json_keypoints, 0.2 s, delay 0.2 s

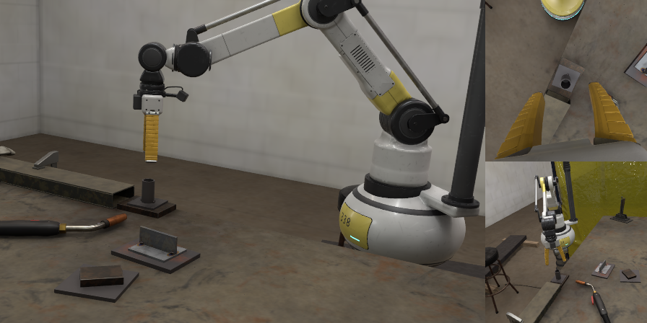R 674 -195 148, 0 0 -100, 14 99 0, 89. Camera 981 1266 518, -35 -90 -24, -94 35 7
{"arm": {"points": [674.0, -194.4, 268.0, 666.5, -248.5, 148.1, 682.0, -140.5, 148.0]}}

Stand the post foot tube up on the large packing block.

{"done": true}
